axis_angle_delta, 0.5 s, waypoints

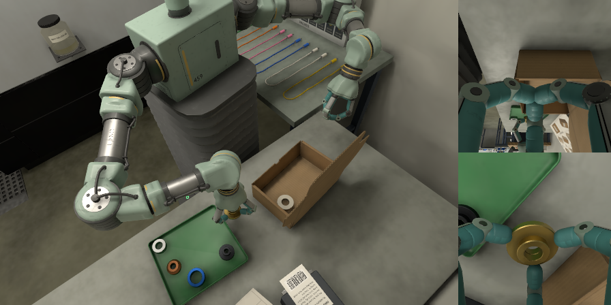R 407 -216 76, 0 -1 -100, -2 100 -1, 46, tips 0 -33 135, 25 16 133, -26 15 133. L 430 220 149, 0 -47 -88, 87 44 -23, 0, tips 0 7 132, 6 -3 133, -5 -3 133. Base. Camera 719 -405 869, -49 34 -80, 68 72 -12

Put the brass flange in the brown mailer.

right position: 4.3 12.6 1.7; rotation: 0.05 -0.02 1.00 5.8; gripper: 3.0; thumb: 0.0 1.7 -0.7; index: -2.0 -1.3 -1.5; middle: 2.3 -1.1 -1.6
left position: 0.0 0.1 0.0; rotation: -0.98 -0.18 0.09 0.1; thumb: 0.0 -0.9 -0.7; index: -1.3 0.7 -1.1; middle: 1.4 0.8 -1.1
base: 0.0 0.0 0.0
